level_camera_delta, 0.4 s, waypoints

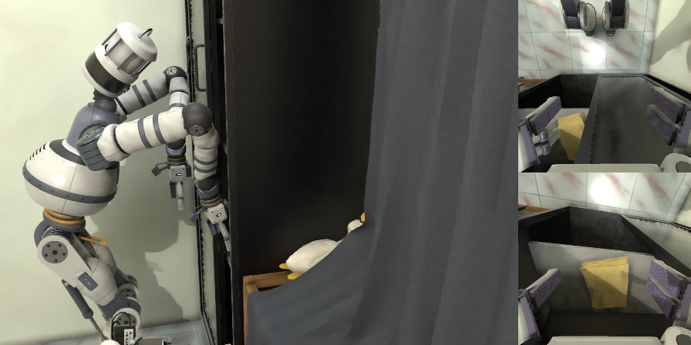R -124 757 1632, 21 97 14, -38 -5 92, 120. L -285 683 1781, 0 100 0, -25 0 97, 120. Camera 1406, 0 31 95, 100 1 0

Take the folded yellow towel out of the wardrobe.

R551557558509494488460 L500500500
